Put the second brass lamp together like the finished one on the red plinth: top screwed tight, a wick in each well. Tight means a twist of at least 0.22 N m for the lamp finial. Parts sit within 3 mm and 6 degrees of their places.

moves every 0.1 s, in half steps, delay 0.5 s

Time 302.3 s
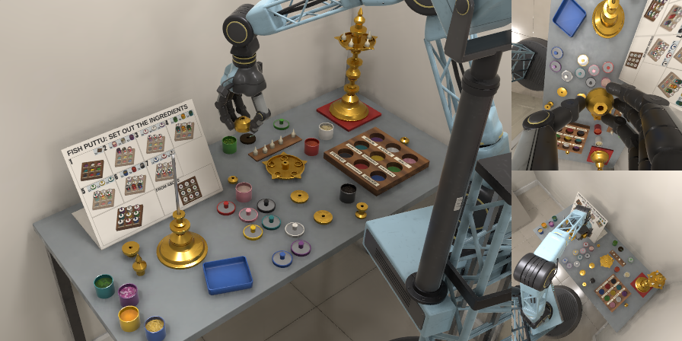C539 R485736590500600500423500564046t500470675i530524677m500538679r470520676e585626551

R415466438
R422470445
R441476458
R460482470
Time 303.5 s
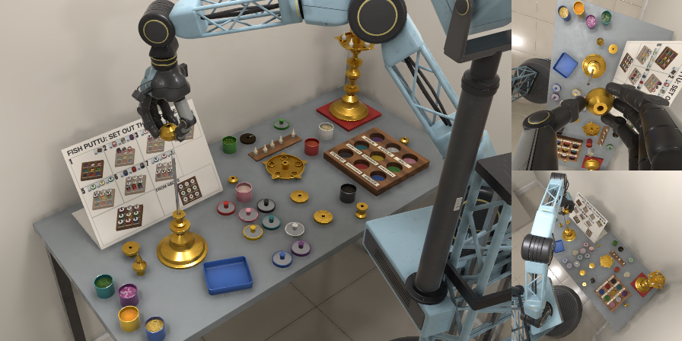C539 R447722564500600500423500564046t500469675i530523676m500538679r470519675e561638547

R510518469
R506518485502500502500
R503516494
R502514498
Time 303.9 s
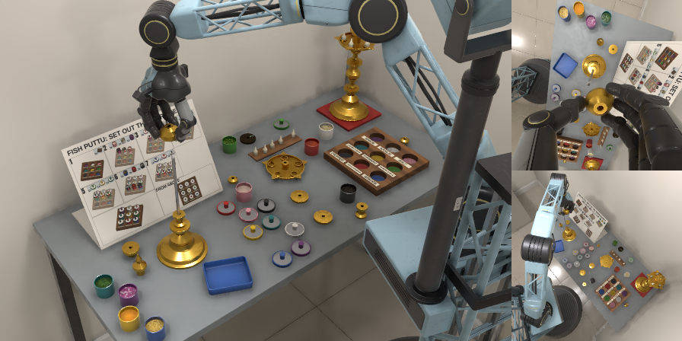C539 R448724560498600502423498564046t500469675i530523676m500538679r470519675e562637546

R502518500
R502526500502500498500
R500532500504502497500
R498536498513502490500
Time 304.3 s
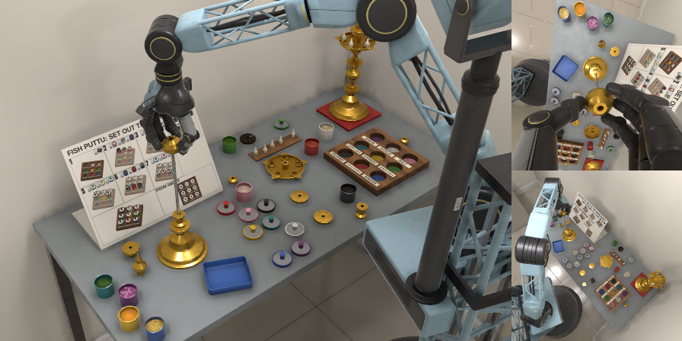C539 R449728556497600504423495564046t500469675i530523676m500538679r470519675e564635543

R499536496520500485500
R499534496523500481500e452530480
R501534496525502481500
R499534496525502479500
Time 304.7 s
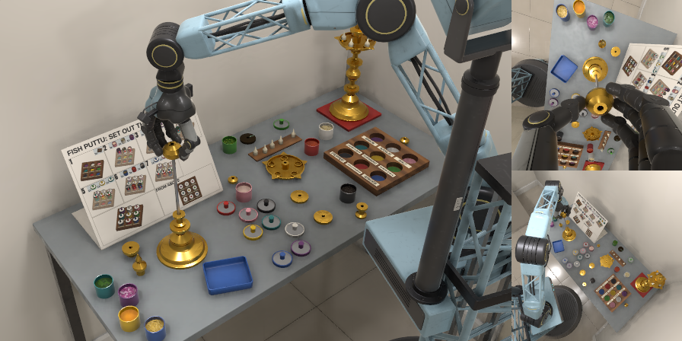C539 R449732556497600505423495564046t500469675i530523676m500538679r470519675e562636543

R499534496527502479500
R499532496525500479500
R501532496525500479500
R501536496525502479500
